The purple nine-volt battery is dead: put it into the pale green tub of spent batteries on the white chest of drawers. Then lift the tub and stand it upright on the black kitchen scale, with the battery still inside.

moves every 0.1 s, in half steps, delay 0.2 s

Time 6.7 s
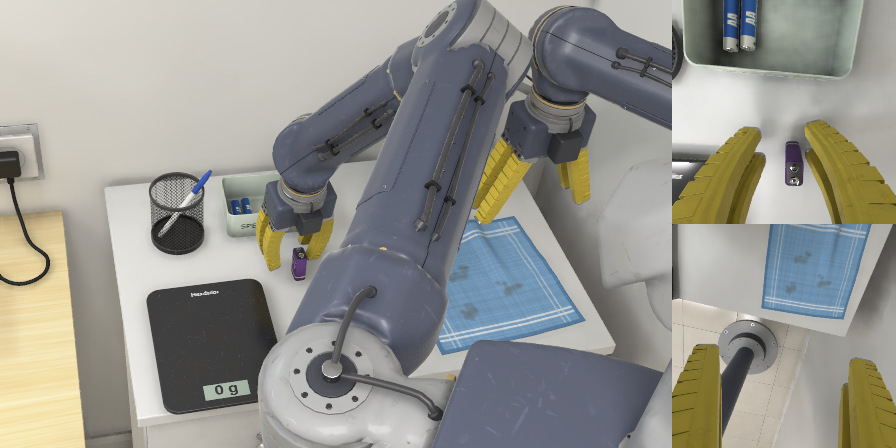C544 R575715482500600500593500537110e644661429 L504779516494598516592499540042e545653468

hold
hold
hold
hold
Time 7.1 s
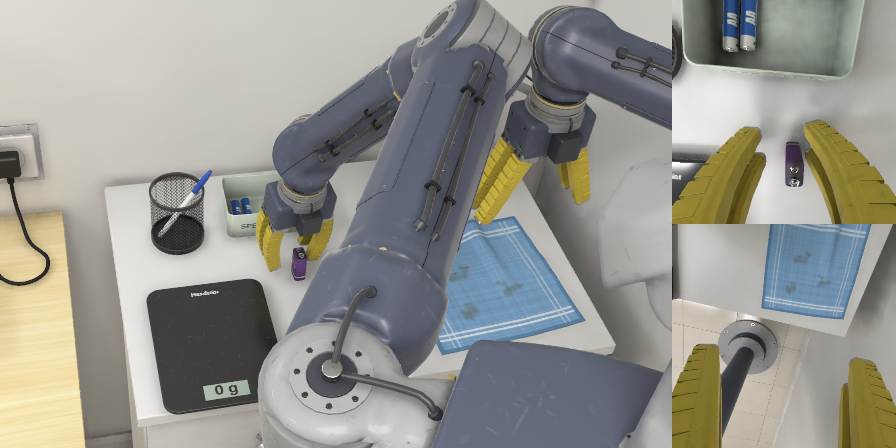C544 R576715482500600500593500537110e644661429 L504779516494598516592499540032e545653468

hold
hold
hold
L499474504500502500496
L493448511500504500500
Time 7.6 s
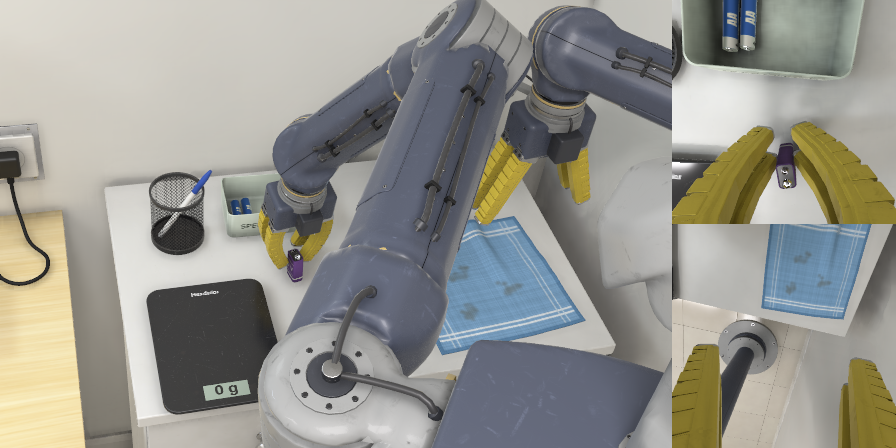C544 R576715482500600500593500537110e644661429 L504779516494598516592499540016e545653468

L489426522500508500500e515466488
L484420536500514500500e515476490
L478440565500524500500e498506502
L470470584500532502500e482546514
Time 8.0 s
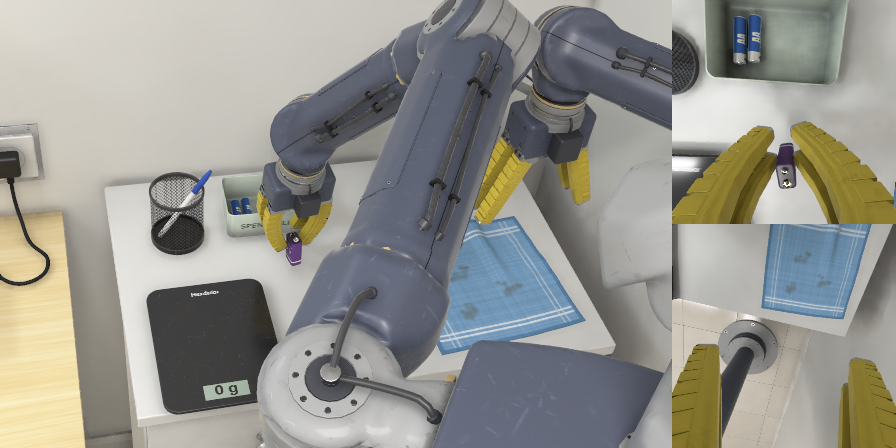C544 R575715482500600500593500537110e644661429 L502767520494598517594499535015e548646466

L467494589500532502500e471568522
L470502580502528500500e456562522
L475504560502522500500
L483502540502516500500
